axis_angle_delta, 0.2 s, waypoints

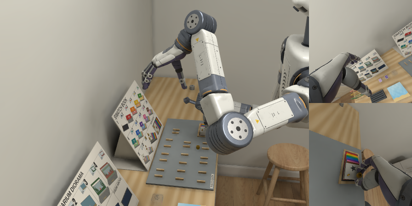R 406 -400 51, 0 0 -100, -40 -92 0, 22, tips 15 28 124, 23 64 126, 7 65 125, -10 41 63, -22 39 56. L 520 248 548, 0 0 -100, -100 0 0, 96, tips 15 12 123, 21 -106 124, 4 -106 125, -13 -107 122, -28 -104 102. Base. Camera 329 1364 1015, 18 -89 -42, -98 -19 -2

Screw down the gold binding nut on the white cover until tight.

right position: -0.1 0.1 0.1; rotation: 0.00 0.00 1.00 29.0; gripper: 2.2; thumb: 0.0 0.0 0.0; index: 0.0 0.1 0.0; middle: 0.0 0.0 0.0; ring: 0.0 0.0 0.1; little: 0.1 -0.1 0.3
left position: -0.1 0.0 0.0
base: 0.0 0.0 0.0
